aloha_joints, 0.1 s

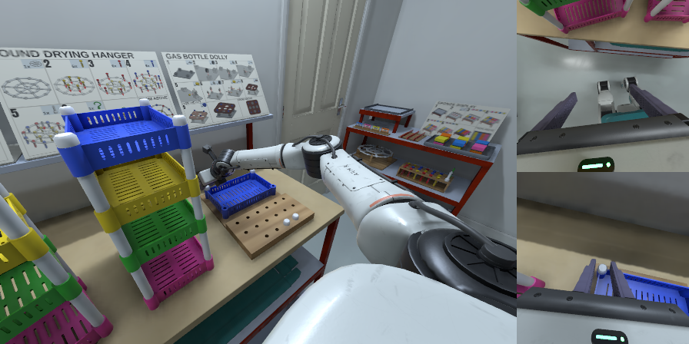R joints 87 50 -106 63 -110 33 37, 728 -452 75, 70 -10 -71, -13 -99 0, 34. L joints 101 36 -71 130 -66 103 -81, 281 117 232, 0 0 -100, 0 -100 0, 128. Torso joints 355. Base. Head -51 30. Camera 127 -70 529, 55 -67 -50, -77 -63 0
[1.764, 0.627, -1.245, 2.274, -1.158, 1.793, -1.422, 1.00, 1.519, 0.881, -1.845, 1.105, -1.918, 0.571, 0.645, 0.27, 0.355, 0.000, 0.000, 0.000, -0.884, 0.523]

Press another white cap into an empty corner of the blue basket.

[1.767, 0.626, -1.243, 2.272, -1.154, 1.794, -1.421, 1.00, 1.577, 0.936, -1.871, 1.207, -1.949, 0.608, 0.695, 0.27, 0.354, 0.000, 0.000, 0.000, -0.884, 0.523]
